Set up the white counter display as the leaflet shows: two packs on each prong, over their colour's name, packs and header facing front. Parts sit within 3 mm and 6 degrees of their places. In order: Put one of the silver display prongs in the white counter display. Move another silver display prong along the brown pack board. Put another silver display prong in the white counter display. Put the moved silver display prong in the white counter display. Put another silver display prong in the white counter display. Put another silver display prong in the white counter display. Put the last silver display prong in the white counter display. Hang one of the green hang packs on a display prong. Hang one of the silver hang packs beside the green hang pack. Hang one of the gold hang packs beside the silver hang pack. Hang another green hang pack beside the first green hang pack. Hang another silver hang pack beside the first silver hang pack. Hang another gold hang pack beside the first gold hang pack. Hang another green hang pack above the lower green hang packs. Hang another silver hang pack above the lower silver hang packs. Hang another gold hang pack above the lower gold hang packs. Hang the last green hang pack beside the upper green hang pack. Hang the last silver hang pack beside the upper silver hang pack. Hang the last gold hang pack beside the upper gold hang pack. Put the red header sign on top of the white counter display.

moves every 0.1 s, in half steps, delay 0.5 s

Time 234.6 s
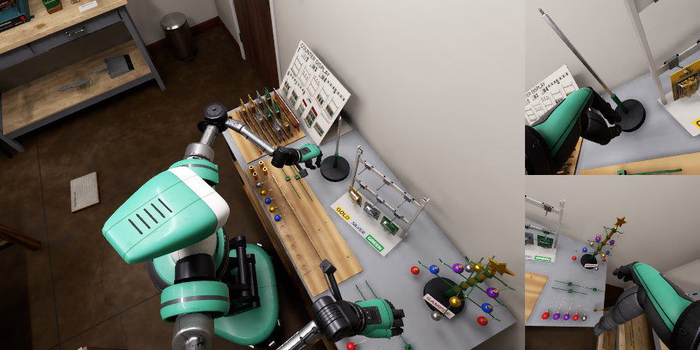C559 R537718276499600500599501512096t515488623i521606624m504606625r487607622l472604602e443695231 L516789435524597505421523443004t514471624i523454624m506450626r490457556l479458551e415745466

L440496591496506501500
L442496593497506500500
L442498593499506501500
L442496593499506501500
L442496593500506500500e467478476
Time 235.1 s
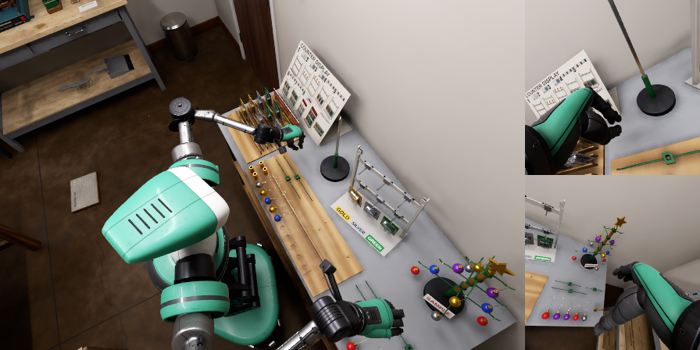C559 R537718276499600500599501512096t515488623i521606624m504606625r487607622l472604602e443695231 L501788457523597502418521447004t514471624i523454624m506450626r490457556l479459551e386733463

L443496594500506500500e475490482
L443496594499506501500e481504488
L442498593499506501500e483524494
L443498592500506500500
L446500586500506500500
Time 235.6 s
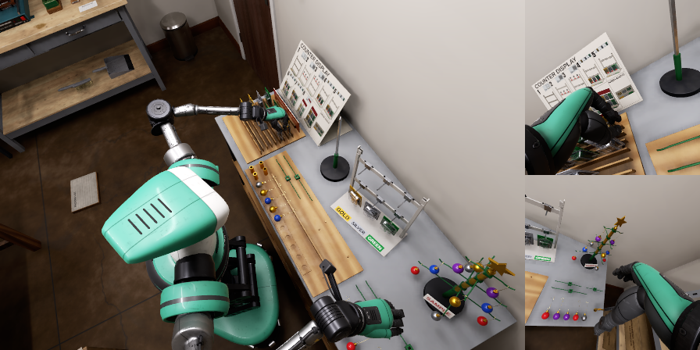C559 R537718276500600500599501512096t515488623i521606624m504606625r487607622l472604602e443694231 L484787485523597499414519452004t514471624i523454624m506450626r490457556l479459551e372725455

L451504579
L458510564500504503500
L470514547
L483516529
L491514514
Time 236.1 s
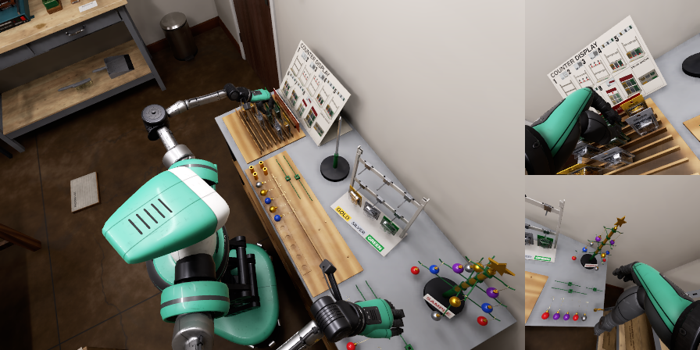C559 R537718276500600500599500512096t515488623i521606624m504606625r487607622l472604602e443695231 L470787508522597497412519456004t514471624i523453624m506450626r490457556l479458551e368732454

L496508504
L500502500500502500500
hold
hold
hold
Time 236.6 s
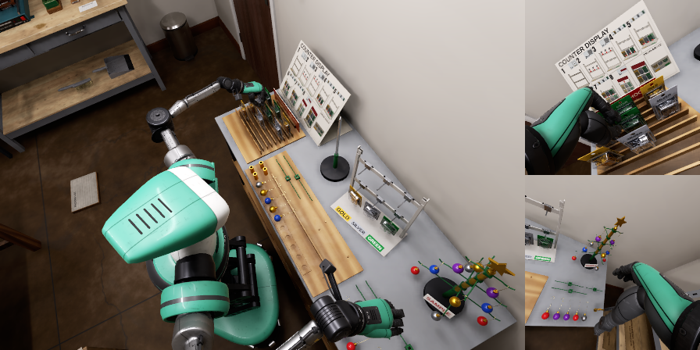C559 R537718276499600500599501512096t515488623i521606624m504606625r487607622l472604602e443695231 L462791520521598496411517457004t514471624i523453624m506450626r490457556l479458551e369737456

L506502503t501496500i501488502m501490500r500503510l501502508
L511508506t501498500i501484501m501488500
L517514509t501499500
L518518510
L515522508r500500501l500500501
L508524503
